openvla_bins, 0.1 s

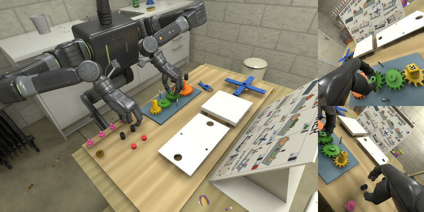R -107 53 652, 8 77 64, 89 24 -39, 40, tips 15 19 125, 24 74 125, 6 74 125, -10 40 66, -21 39 60. L 62 -65 790, 10 78 62, -91 -19 38, 14, tips 15 -31 124, 24 -60 126, 6 -59 125, -10 -43 56, -22 -42 51. Base. Camera 519, -8 -77 -64

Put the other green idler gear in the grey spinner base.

128 128 128 128 128 128 106 128 128 128 128 128 128 128 128 128 128 128 128 128 128 128 128 129 129 128 128 128 0 128 128 128 128 128 128 128 128 128 128 128 128 128 128 128 128 128 128
